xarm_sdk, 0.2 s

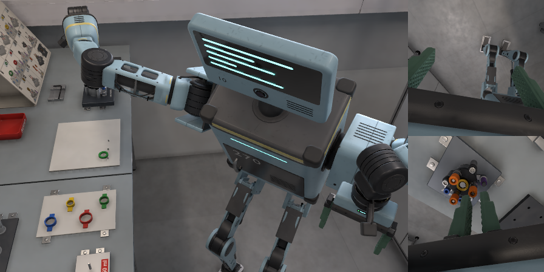R 21 -801 134, 2 2 -100, 1 -100 -2, 14. L 319 292 244, 0 0 -100, 0 -100 0, 110. Base. Camera 909 260 951, -65 -38 -66, -53 85 3
right.set_servo_cartesian([21.4, -800.5, 133.6, -179.0, -1.3, 0.3])
right.set_gripper_position(106)
left.set_servo_cartesian([318.5, 291.8, 244.0, 180.0, 0.0, 0.0])
left.set_gripper_position(850)
base.move(0.0, 0.0, 0.0)

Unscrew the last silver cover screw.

right.set_servo_cartesian([35.9, -804.2, 131.5, -178.1, 3.4, -16.2])
left.set_servo_cartesian([318.7, 291.8, 244.0, 180.0, 0.0, 0.0])
base.move(0.0, 0.1, 0.0)
